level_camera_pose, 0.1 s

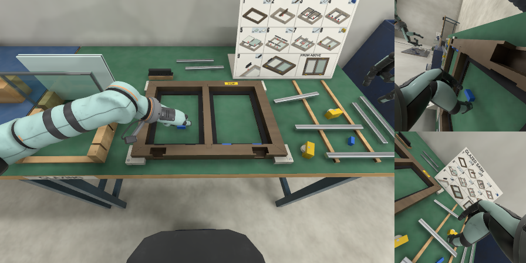R 390 232 270, 0 100 1, -3 -1 100, 25, tips 12 13 105, 13 65 105, 6 37 62. L -51 407 305, 11 89 43, -99 9 7, 21, tips 12 -17 105, 12 -62 105, 5 -38 53. Base. Camera 431, 0 83 56, 100 -1 0
R598558317500600501497499600025t500500500i500500500m500500500 L487602326511589543401509507021t500500500i500500500m500500500 B500500500

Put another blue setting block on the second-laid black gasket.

Rm500500499 L487601327508595530400507504028t501505500i500495500m500502506
